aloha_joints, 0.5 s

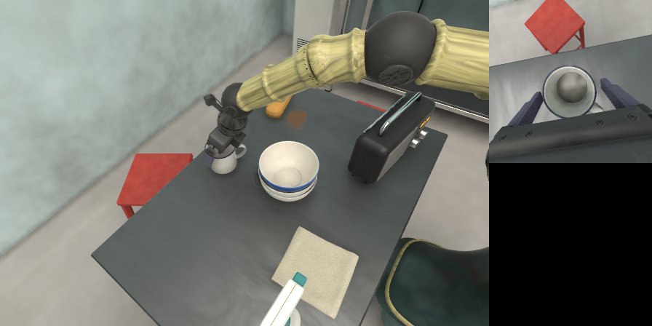R joints -28 75 -17 55 15 31 12, 752 232 69, 38 1 -93, 5 -100 0, 110. Torso joints 681. Camera 331 593 668, 43 -46 -77, -79 -61 -8
[-0.483, 1.306, -0.298, 0.964, 0.266, 0.535, 0.201, 1.00, 0.681]

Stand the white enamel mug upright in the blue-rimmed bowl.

[-0.477, 1.330, -0.298, 0.933, 0.266, 0.540, 0.204, 0.64, 0.681]
